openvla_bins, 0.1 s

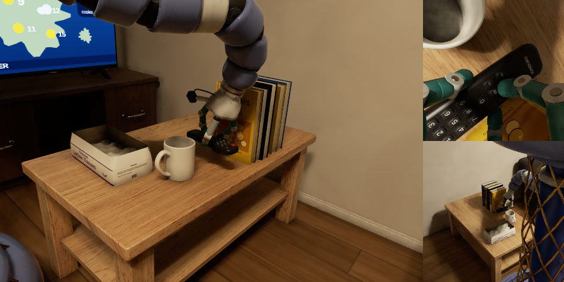R -7 -15 844, -36 70 62, 28 -55 79, 36, tips 0 -33 146, 12 7 141, -26 17 146. Camera 401, 5 -92 -38

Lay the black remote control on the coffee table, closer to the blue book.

125 113 128 127 138 132 37 128 128 128 128 128 128 128 128 128
